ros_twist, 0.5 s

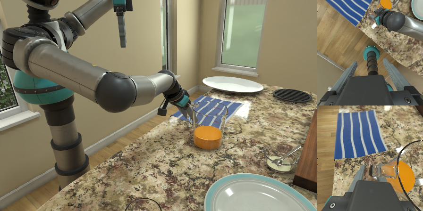R 504 -42 66, 47 32 -82, 54 -84 -2, 33. L 269 5 366, 0 0 -100, 0 -100 0, 80. Camera 299 -811 488, 9 90 -42, 99 -12 -3

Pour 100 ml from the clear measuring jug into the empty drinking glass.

right_twist: {linear: {x: 0.005, y: 0.003, z: -0.009}, angular: {x: 0.00, y: 0.00, z: 0.00}}
right_gripper: {position: 0.000}
left_twist: {linear: {x: 0.000, y: 0.000, z: 0.000}, angular: {x: 0.00, y: 0.00, z: 0.00}}
left_gripper: {position: 0.080}
